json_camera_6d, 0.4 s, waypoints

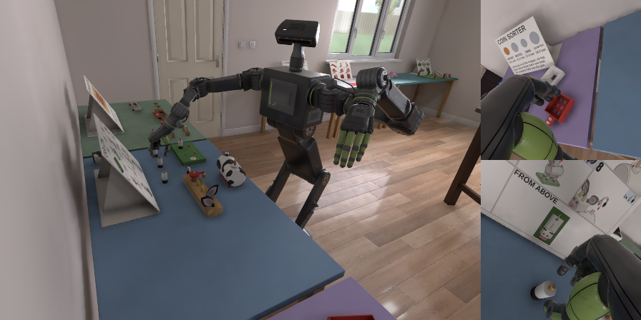R -373 -26 1281, -6 88 46, -93 13 -36, 22, tips 15 21 124, 15 73 125, 6 43 74, -10 41 66, -22 39 60. L 280 -15 762, -10 92 39, 47 -30 83, 96, tips 15 12 123, 21 -106 124, 4 -106 125, -13 -107 122, -28 -104 102. Base. Camera 650, 6 -89 -46
{"right": {"position": [-0.373, -0.026, 1.281], "rotation": [0.373, 0.448, -0.812, -0.926, 0.127, -0.355], "gripper": 0.022, "thumb": [0.015, 0.021, 0.124], "index": [0.015, 0.073, 0.125], "middle": [0.006, 0.043, 0.074], "ring": [-0.010, 0.041, 0.066], "little": [-0.022, 0.039, 0.060]}, "left": {"position": [0.280, -0.015, 0.762], "rotation": [-0.878, -0.263, 0.400, 0.468, -0.302, 0.830], "gripper": 0.096, "thumb": [0.015, 0.012, 0.123], "index": [0.021, -0.106, 0.124], "middle": [0.004, -0.106, 0.125], "ring": [-0.013, -0.107, 0.122], "little": [-0.028, -0.104, 0.102]}, "base": [0.000, 0.000, 0.000]}

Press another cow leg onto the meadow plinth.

{"right": {"position": [-0.374, -0.003, 1.293], "rotation": [0.372, 0.445, -0.815, -0.926, 0.122, -0.357], "gripper": 0.022, "thumb": [0.015, 0.021, 0.124], "index": [0.015, 0.072, 0.125], "middle": [0.006, 0.043, 0.074], "ring": [-0.010, 0.041, 0.065], "little": [-0.021, 0.039, 0.060]}, "left": {"position": [0.280, -0.015, 0.762], "rotation": [-0.878, -0.263, 0.400, 0.468, -0.302, 0.830], "gripper": 0.096, "thumb": [0.015, 0.012, 0.123], "index": [0.021, -0.106, 0.124], "middle": [0.004, -0.106, 0.125], "ring": [-0.013, -0.107, 0.122], "little": [-0.028, -0.104, 0.102]}, "base": [0.000, 0.000, 0.000]}
